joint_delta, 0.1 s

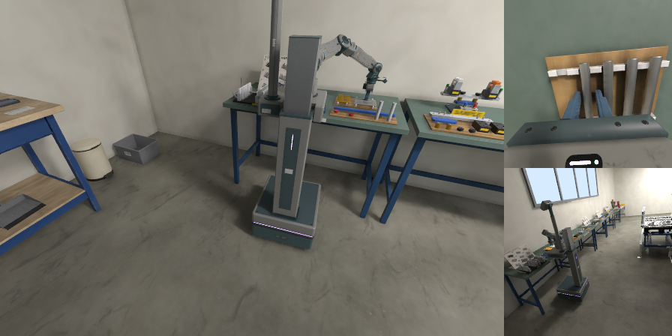R joints 19 77 -44 58 51 61 33, 584 -417 30, 0 0 -100, -100 8 0, 27. Torso joints 610. Base. Camera -1295 -133 569, 78 26 -57, 31 -95 0

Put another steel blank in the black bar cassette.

R500500500499500500500473 B500500500
